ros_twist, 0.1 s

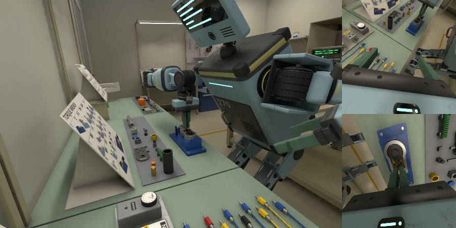R 331 -30 92, 0 0 -100, 100 0 0, 5. L 274 405 195, 34 -75 -58, -91 -41 0, 110. Base. Camera 631 651 368, -31 -91 -28, -94 34 -6

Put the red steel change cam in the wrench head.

right_twist: {linear: {x: -0.001, y: 0.000, z: -0.013}, angular: {x: 0.00, y: 0.00, z: 0.00}}
right_gripper: {position: 0.000}
left_twist: {linear: {x: 0.000, y: 0.000, z: 0.000}, angular: {x: 0.00, y: 0.00, z: 0.00}}
left_gripper: {position: 0.110}
cmd_vel: {linear: {x: 0.000, y: 0.000}, angular: {z: 0.00}}
